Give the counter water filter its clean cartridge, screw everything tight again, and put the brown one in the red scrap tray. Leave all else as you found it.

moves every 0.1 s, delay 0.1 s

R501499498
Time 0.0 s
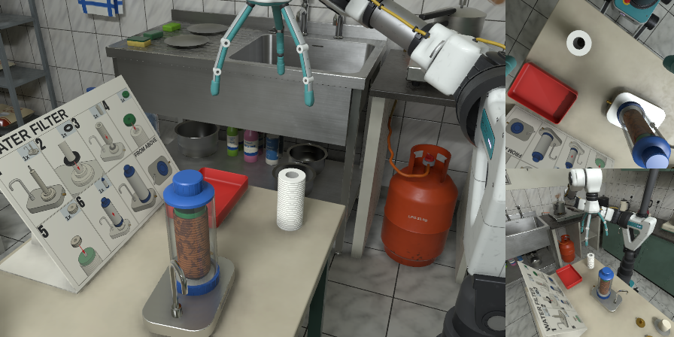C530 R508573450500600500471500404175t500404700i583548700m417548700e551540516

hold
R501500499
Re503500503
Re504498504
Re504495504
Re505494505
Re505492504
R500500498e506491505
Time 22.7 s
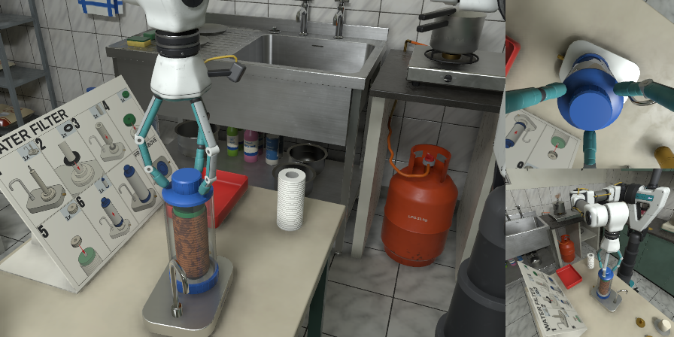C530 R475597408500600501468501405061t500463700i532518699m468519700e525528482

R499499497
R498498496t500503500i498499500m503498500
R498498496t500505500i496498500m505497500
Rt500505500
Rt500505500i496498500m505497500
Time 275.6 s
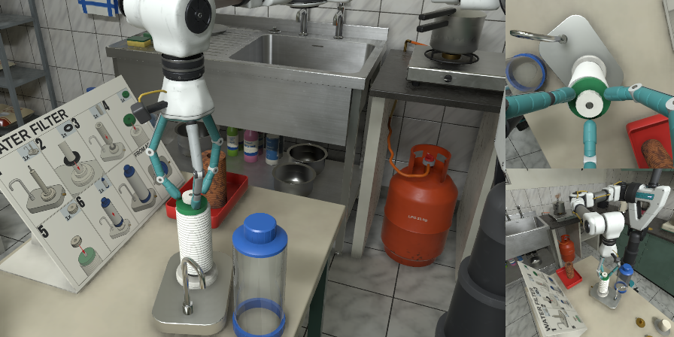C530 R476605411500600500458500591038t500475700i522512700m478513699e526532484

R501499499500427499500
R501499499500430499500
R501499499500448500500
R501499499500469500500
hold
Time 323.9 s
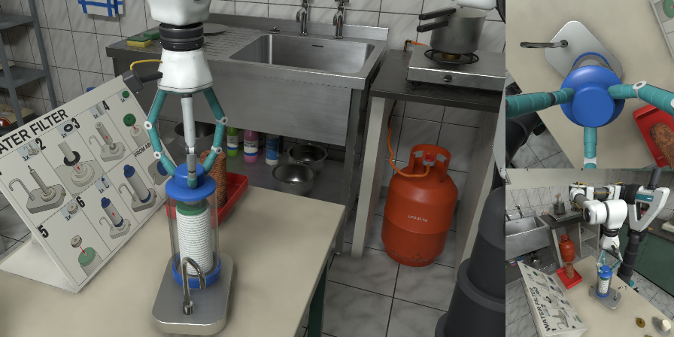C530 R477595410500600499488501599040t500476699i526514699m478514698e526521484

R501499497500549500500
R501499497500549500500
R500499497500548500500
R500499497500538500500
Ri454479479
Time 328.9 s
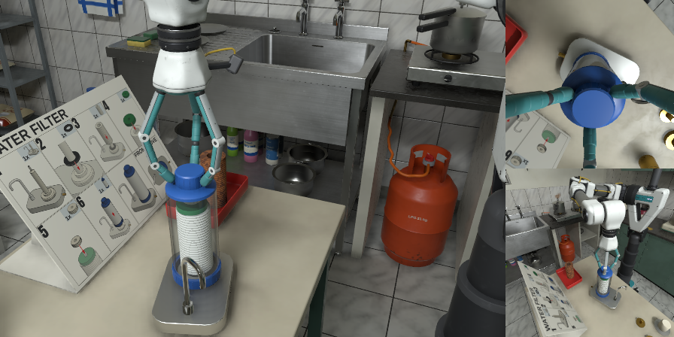C530 R475596411500600500485500401046t500473699i528517699m474515699e527514483

Rt500492500i505502500m494503500
Ri501500500m498501500
R501499498i498499501m500500501
R502500496
R502501494500491500500
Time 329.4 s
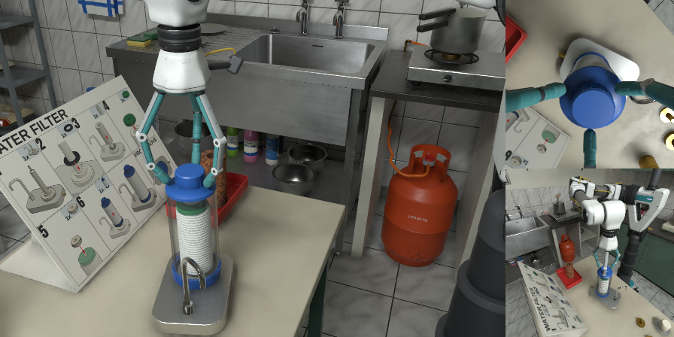C530 R476596411500600500485500401062t500463699i533519699m468519699e527514483

R502501495500471500500
R501500496500450500500
R501499498500435500500
R501499499500428500500
R501499498500425501500e500504501
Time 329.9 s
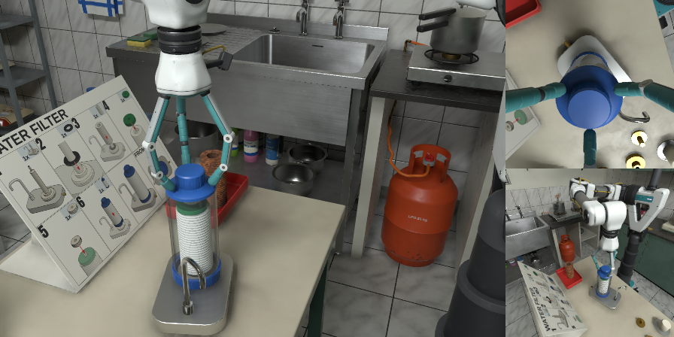C530 R476596410500600500535500406061t500463699i532519700m468519700e527515483

R500500498501425501500
R500499498501424501500
R501499498501424500500
R501499498500424500500
R501499498500425500500
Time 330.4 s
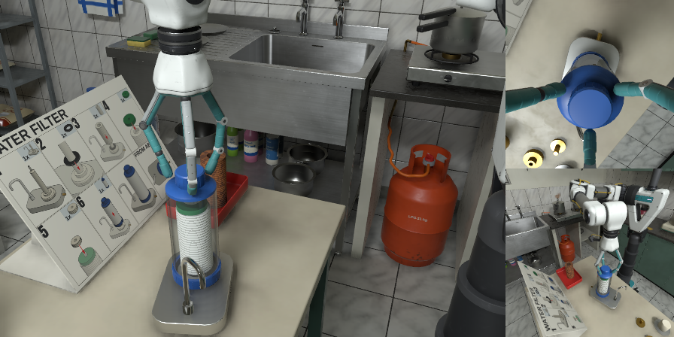C530 R476596410499600500598501479061t500463699i532519700m468519700e526517483

R501499499500425500500
R501500499500424500500
R501500499500424500500
R501500498500424500500
R501499499500425501500
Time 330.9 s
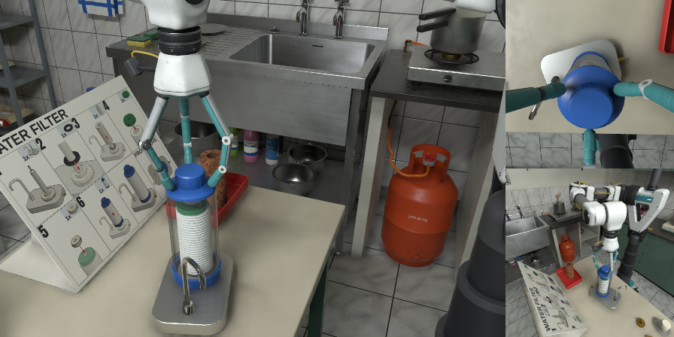C530 R476596410500600499577501564061t500463699i532519700m468519700e526520483

R501499499500425501500
R501499499500424501500
R501499499501424500500
R501499499501424500500e500501500
R501499498501424500500
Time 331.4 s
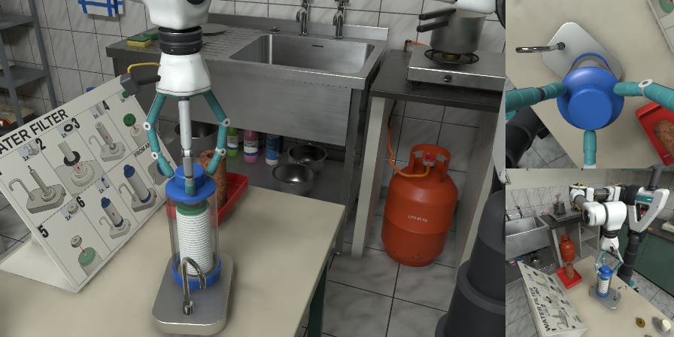C530 R476596410500600499477501597061t500463699i532519700m468519700e526522484

R501499498500424500500
R501499498500424500500
R501499498500425500500
R500499498500425500500
R501499498501425500500
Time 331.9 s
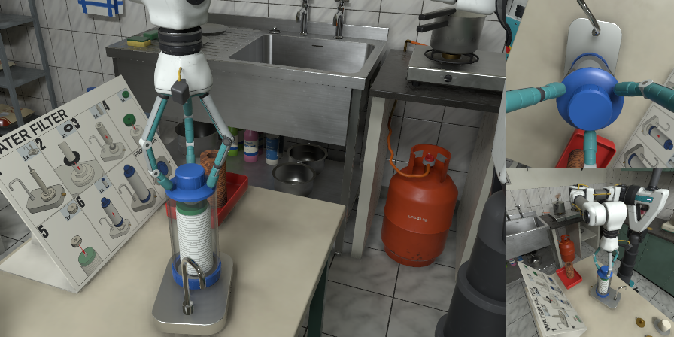C530 R476596410500600500409500542061t500463699i532519700m468519700e526523484

R501499499501433500500
R501499499501453500500
R501499499500474500500
hold
hold
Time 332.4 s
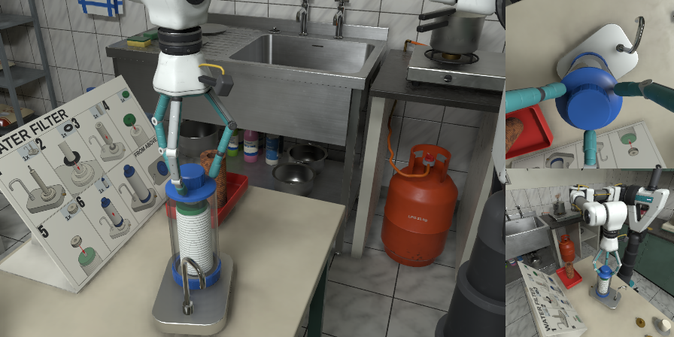C530 R476596410500600501406500466061t500463699i532519700m468519700e526524483

hold
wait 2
R502498499t500502501i497498500m503498500
Rt500504501i496497500m505497500
Rt500505500i495497500
Rt500506500i495497500m505497500
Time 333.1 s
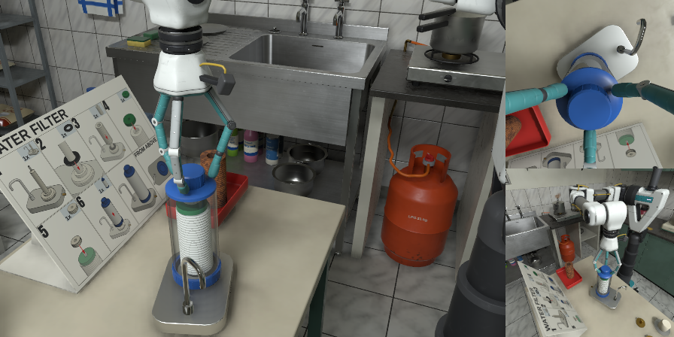C530 R476596410500600500407500463055t500466700i529517700m471517700e526524484

R501499498t500506500i495497500m505497500
Rt500505500i495497500m505497500
Rt500506500i495497500m500500499
Rt500502499i498499499m503498499
Rt500514496i483490494m519489494
Rt500527490i468481486m536479486
Rt500535486i458475479m545474479
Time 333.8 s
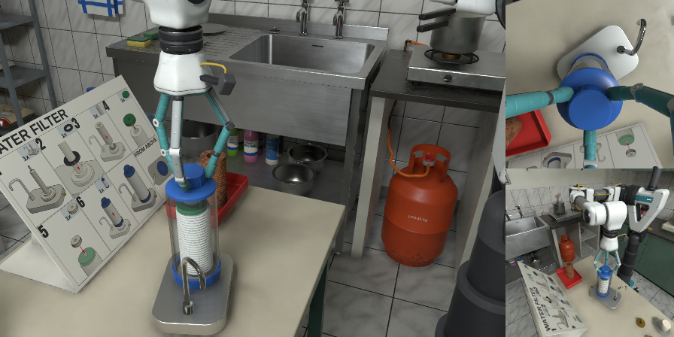C530 R476596410500600500407500463042t500473699i523513699m474515699e526524484

Rt500534487i458476480
hold
Rm544473479
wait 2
R500498498500508500500
R500498498500522500500
R500498498500535500500
R500498498500544500500
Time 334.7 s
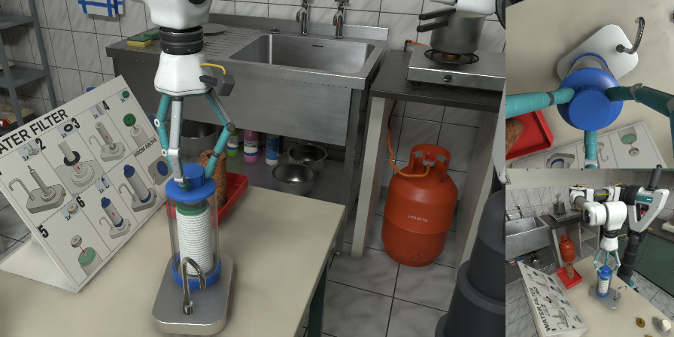C530 R476596410500600500405500470040t500475698i522513699m476515699e526524484

R500498498500547500500
R499498498500548500500
R499499498500549500500e500496499
R499499498500549500500t500533488i458477480m543472479
R499499498500549500500
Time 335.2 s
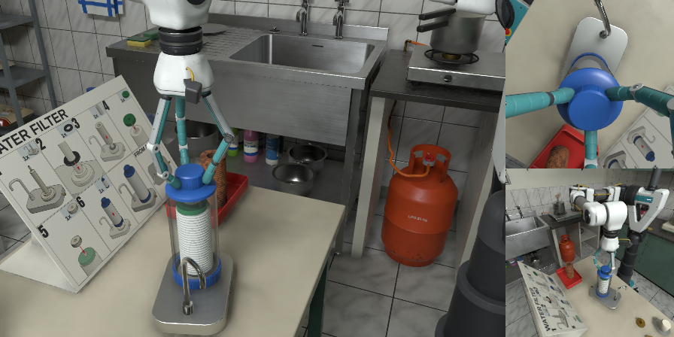C530 R476596410500600500404500529040t500475698i522513699m476516699e526523483

R499498498500549500500
R499498499500549500500
R499498499500549500500m543473480
R499498499500549500500
R500499499499550500500
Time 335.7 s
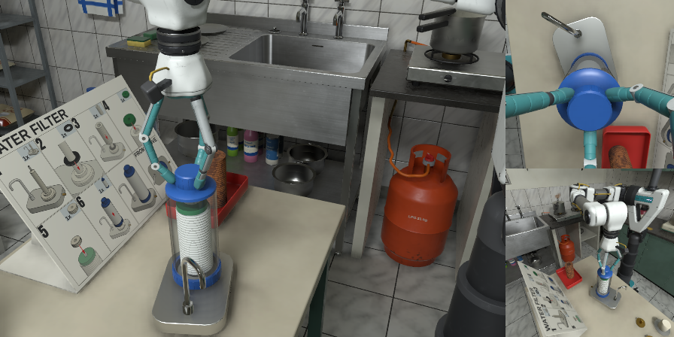C530 R476596410500600500437500577040t500475698i521513699m475515699e526522483

R500499499499550500500
R500499499500549500500
R500498499500549500500
R500498499500549500500
R501498499500549501500
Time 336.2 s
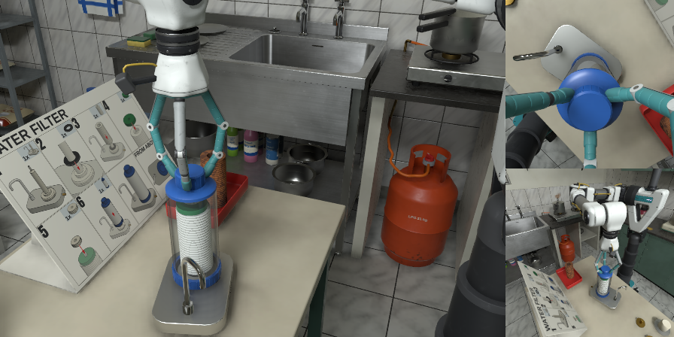C530 R476596410501600500503500600040t500475698i521514699m475515699e526521483

R501498499500549501500
R501498499500549501500
R501498499500549500500
R501499499500549500500e501495501
R500499499500549500500t500532489i458477480m543471479
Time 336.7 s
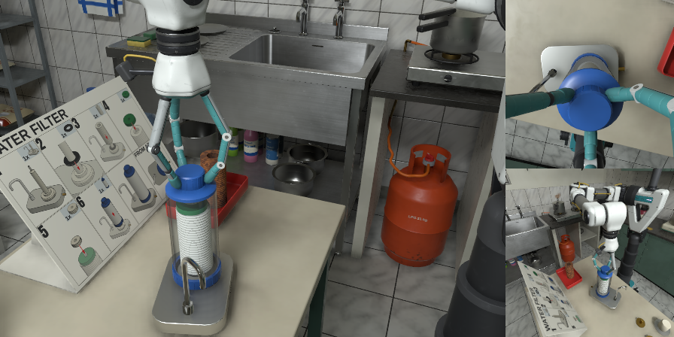C530 R476596410500600500558500581040t500475698i522514699m475516699e526520483

R501499499500549501500
R501499499500549501500
R501498499500549501500
R501498499500550500500
R501498499500550500500
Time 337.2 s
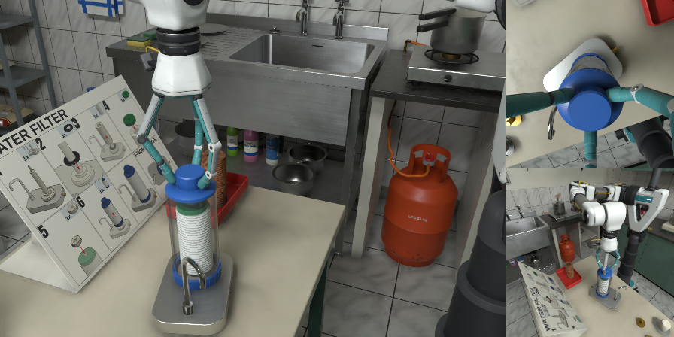C530 R476597411499600500597501523040t500475698i522514699m475516699e526518483

R501499499500549500500
R501499499500549501500
R501498498500549501500
R500498498500549501500
R500498498500549500500
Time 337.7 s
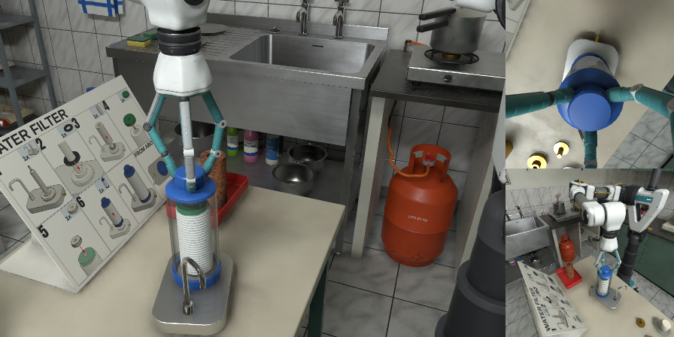C530 R476597411499600500594500465040t500475698i522514699m475515699e527518483

R500498498500549500500
R500498498500549500500
R500498498500549501500
R500498497500550501500
R500498497500550500500e501492499
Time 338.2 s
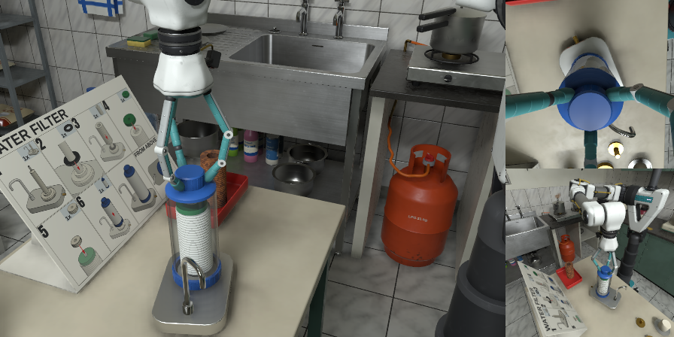C530 R476597410500600500547500412040t500475698i522513699m476515699e527516483

R501498497500549500500i457478480
R500498497500541500500
R500498497500527500500
hold
hold
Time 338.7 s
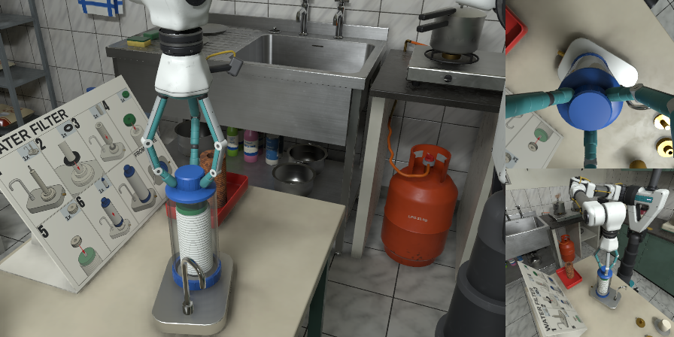C530 R476597410500600500490500400040t500475698i522513699m476515699e527514483

hold
hold
hold
R501499498
hold
hold
R500499498
R501499498500500500500
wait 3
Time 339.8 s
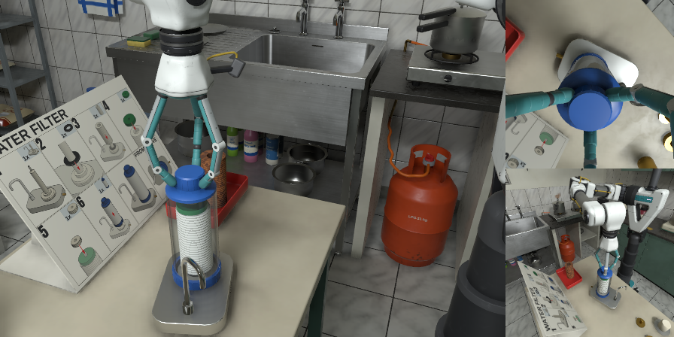C530 R476597410500600500485500401040t500475698i521513699m475515699e527514483

Rt500523493i469484488m531479488
Rt500507499i491495498m509494498
Rt500499500i501500500m500501500
Rt500499500i501501500m499501500
Rt500499500i501501500m499501500
Rt500499500i501501500m499501500
Rt500494500i507504500m495503500
Rt500491500i508504500m494503500
Rm496502500
Rt500497500
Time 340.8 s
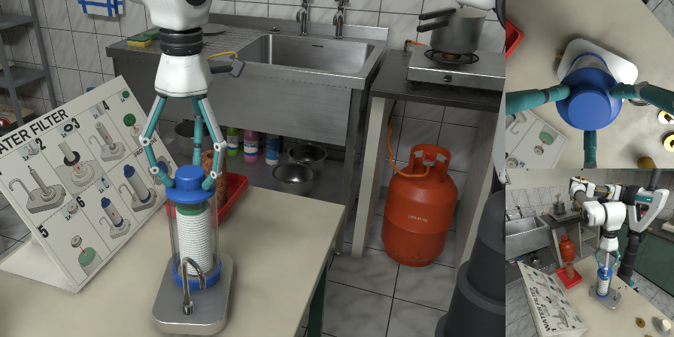C530 R476597410500600500485500401056t500466699i529517699m469518700e527514483

hold
R499498499
R499498499501495501500
R499498499501475501500
R499498499501454501500
R500499499501437500500
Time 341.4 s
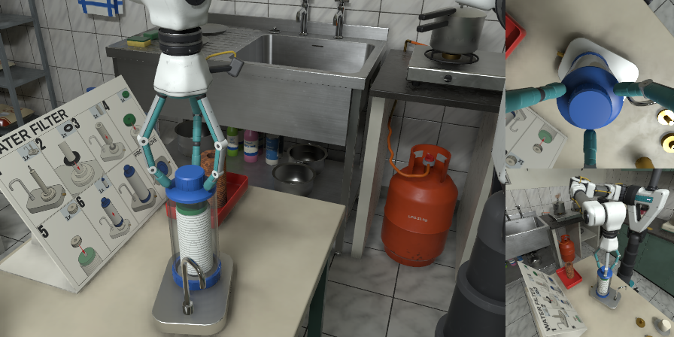C530 R476597410499600500491500400061t500463699i532519699m468519700e527514483

R500499500501429500500
R501499499501426500500
R501499499500425500500
R501499498500424500500
R501500499501424500500
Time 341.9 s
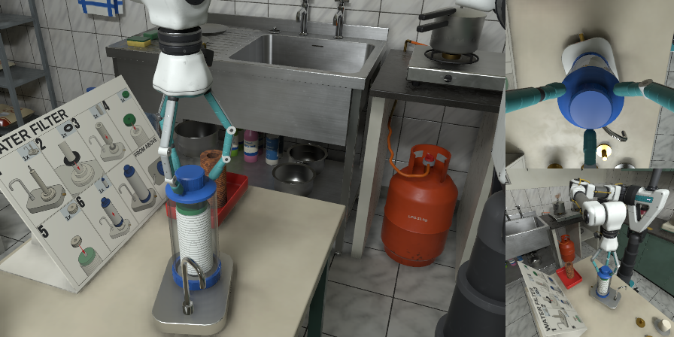C530 R476596410499600500573501431061t500463699i532518699m468519700e527516483

R500499499501424500500
R501499499501425500500
R501499499501425500500
R501499499500424500500
R501498499500424500500
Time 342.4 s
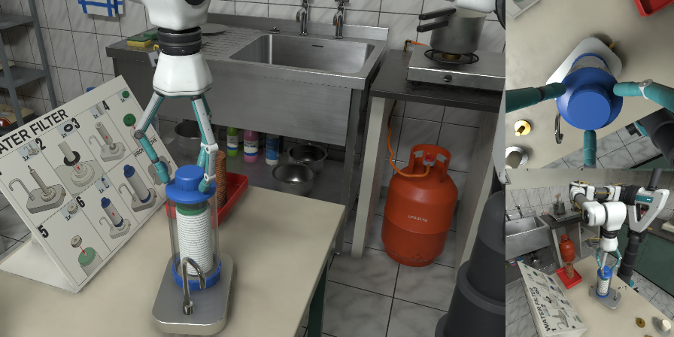C530 R476597411499600500597501524061t500463699i532518699m468519700e526519483

R501498498500424500500e500503501
R501498499501424500500
R501498498501425500500
R500499498501425500500
R500499498500425500500
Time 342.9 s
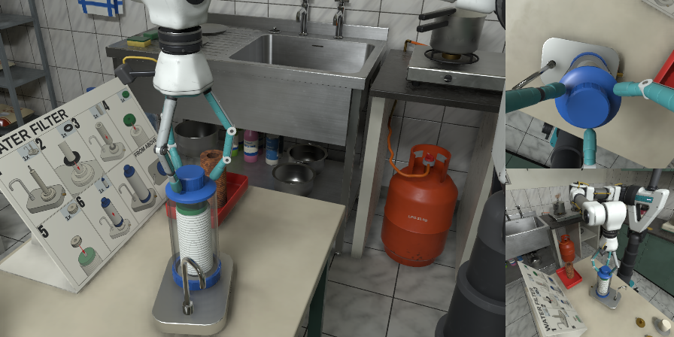C530 R476596411500600500531500595061t500463699i532518699m468519700e526520484

R500499499500424500500
R501499499500424499500
R502499499501424500500
R501499498501424500500
R501499498500424500500
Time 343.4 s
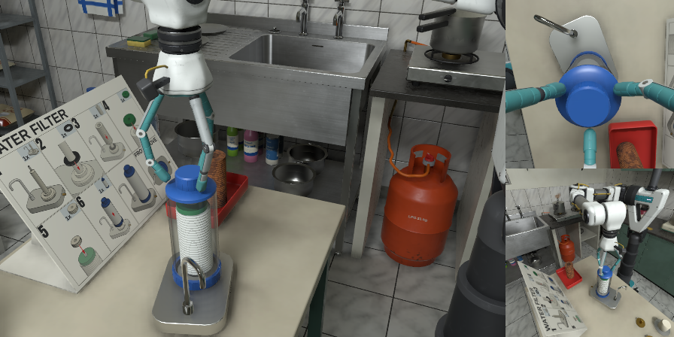C530 R476596411500600500436500577061t500463699i532518699m468519700e526522484

R501499498500424500500
R501499498500425500500
R501500498501430500500
R501500498501449500500
hold
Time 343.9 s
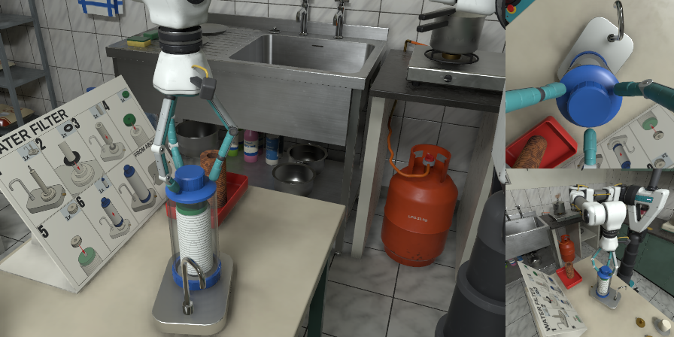C530 R475596411500600500401500488061t500463699i532518699m468519700e526524484

hold
hold
hold
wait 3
Rt500502500i498499500m502498500
Rt500504500i496498500m504497500
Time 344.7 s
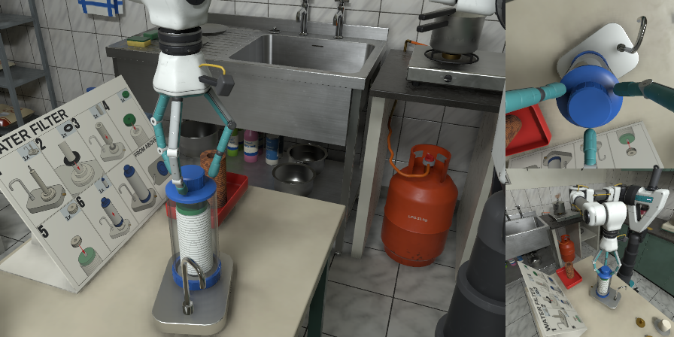C530 R475596410500600501407500463061t500463699i532518699m468519700e526524484

Rm504497500
Rt500504500i496497500m505498500
Rt500504500i496497500m505498500
Rt500504500i496497500m505498500
Rt500504500i496498500m504497500
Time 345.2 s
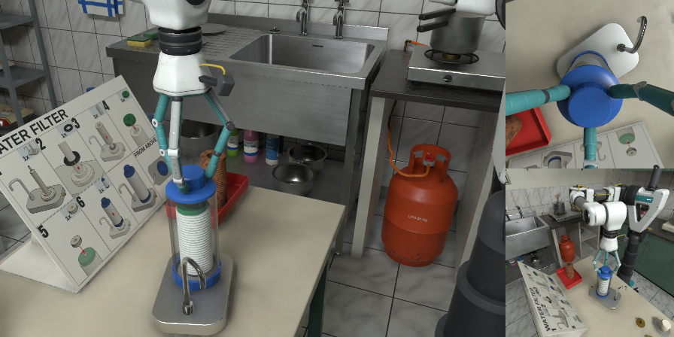C530 R475596410500600501407500464047t500469699i526515699m475515700e526524484

Rt500504500i500501500m504497500
Rt500505499i492496498m508495498
Rt500518495i476486492m524486491
Rt500530489i461477483m538478482
Rt500533488i458475480m542476480
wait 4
R501498498500506500500
R501498498500517500500
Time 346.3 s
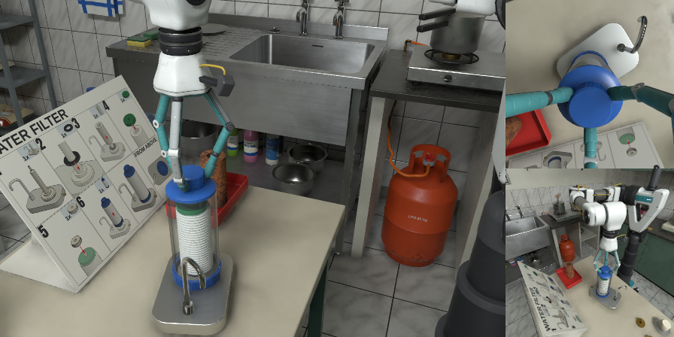C530 R475597411500600501407500463040t500473698i523514699m478513699e526524484

R501498498500528500500e500496500
R501498499500535500500
R501498499500538500500
R501498499500539500500
R501498498500539500500
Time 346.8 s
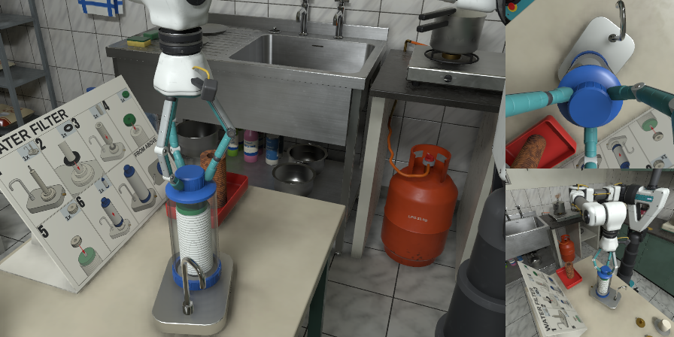C530 R476597411500600501400500501040t500473698i524514699m478514699e526523484

R501498498500539500500
R501498498500539500500
R501498499500539500500
R501498499500539500500
R501498499500539500500
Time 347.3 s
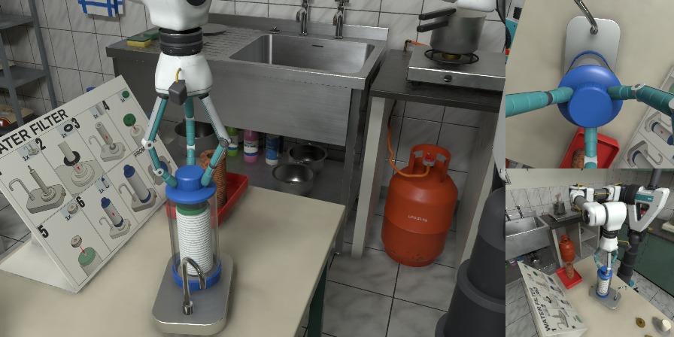C530 R476597411500600501411500546040t500473698i524514699m479514699e526523484

R501498498500539500500
R501498498500539500500
R501498498500539500500
R501498498500539500500e501496500
R501498498500539500500
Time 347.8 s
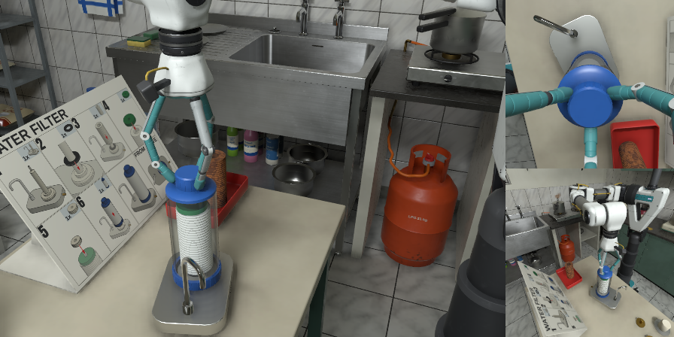C530 R476597411500600500450500587040t500473698i524514699m479514699e526522484

R501498498500539500500
R501498498500540500500
R501498499500540501500i458474479
R501498499500539501500
R501498499500539501500
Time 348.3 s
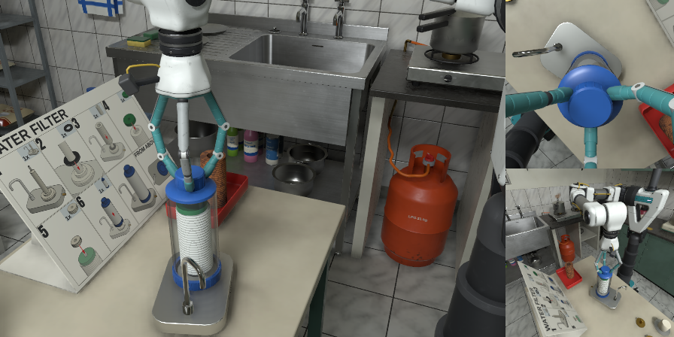C530 R476597411500600500495500600040t500473698i524514699m479514699e526521483

R501498499500539500500
R501498499499539500500
R501499499500539500500
R501499499500539500500
R501499499500540500500
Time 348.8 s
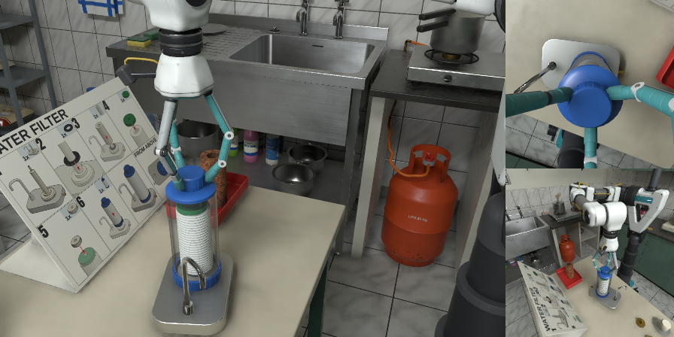C530 R477597410500600500550500587040t500473698i524514699m479514699e526521484

R500498499500540501500
R500498499500540501500
R500498499500539501500
R500498499500539500500
R501498499500539500500
